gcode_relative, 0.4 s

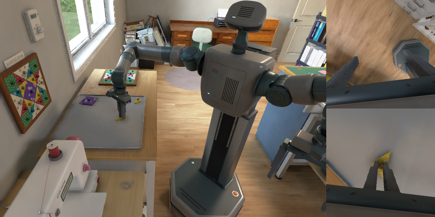R 421 -455 869, -1 0 -100, 8 -100 0, 15. L 440 434 1118, 0 0 -100, 0 -100 0, 128. Base. Camera 954 390 1594, -60 -57 -56, -71 70 5

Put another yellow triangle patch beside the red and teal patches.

T1 G91 G1 X-0.4 Y-0.7 Z15.5 A0.0 B0.0 C0.0 S7.3
